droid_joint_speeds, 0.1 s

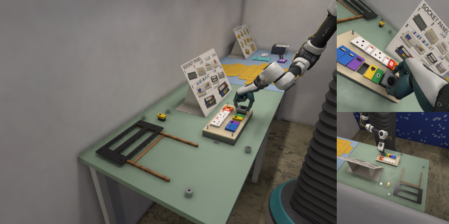R joints -20 23 109 -15 -82 85, 291 -432 74, 2 0 -100, 28 -96 0, 24, tips 13 20 124, 14 73 125, 7 45 63, -10 43 56, -22 41 51. Torso joints 454. Base. Camera 1183 75 599, -55 -68 -48, -76 65 -4

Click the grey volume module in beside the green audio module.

[0.00, -0.02, -0.04, -0.02, 0.04, 0.00, 0.91, 0.000, 0.000, 0.000, 0.000, 0.000, 0.000, 0.000, 0.000, 0.000, 0.000, 0.000, 0.000, 0.000, 0.000, 0.000, 0.000, 0.000, 0.000, 0.00]
